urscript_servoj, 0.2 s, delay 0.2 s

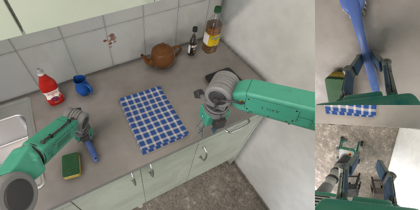R joints 148 35 44 102 134 79 -136, 465 -264 230, 0 0 -100, 0 -100 0, 42. L joints 119 2 27 66 -40 -50 48, 681 172 30, 22 6 -97, 24 -97 0, 20. Torso joints 297. Base. Camera 146 7 884, 58 -17 -80, -28 -96 0
servoj([2.5899, 0.6036, 0.7663, 1.7830, 2.3330, 1.3784, -2.3812]) # right
rq_move(162) # right
servoj([2.0781, 0.0361, 0.4664, 1.1490, -0.6913, -0.8752, 0.8310]) # left
rq_move(210) # left
set_torso([0.297])
set_base([0.000, 0.000, 0.0000])

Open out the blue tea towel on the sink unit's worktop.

servoj([2.5897, 0.6045, 0.7658, 1.7830, 2.3324, 1.3784, -2.3819]) # right
servoj([2.0804, 0.0624, 0.4620, 1.1786, -0.7091, -0.8559, 0.8301]) # left
rq_move(163) # left
set_base([0.000, 0.000, -0.0001])
